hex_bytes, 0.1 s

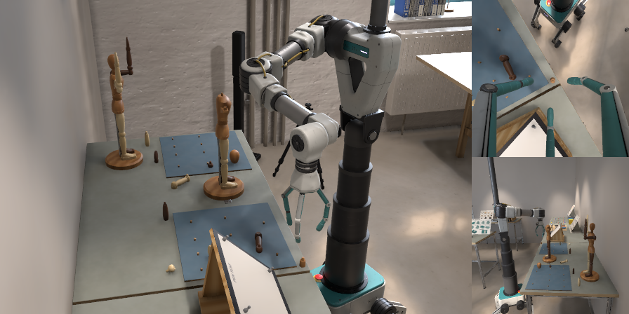R 187 931 1306, 0 100 1, 66 0 -75, 83, tips 0 -48 199, 42 24 200, -41 24 200. Base. Camera 1050, 0 47 88, 100 0 0

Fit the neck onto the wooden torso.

80081B8D1800800800868800800800800800800800800800800800800
